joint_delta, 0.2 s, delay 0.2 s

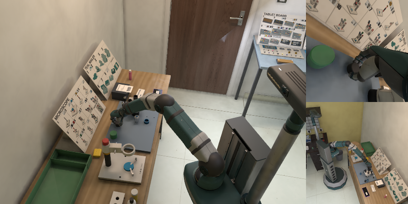R joints 67 59 76 7 -16, 344 -644 56, -14 -10 -98, 59 -81 0, 30, tips 15 23 124, 24 69 126, 6 68 125. Torso joints 660. Base. Camera 571 571 1321, -27 -70 -66, -94 33 4

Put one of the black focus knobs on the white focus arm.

R500489503509500485t502518495i499490498m500492498
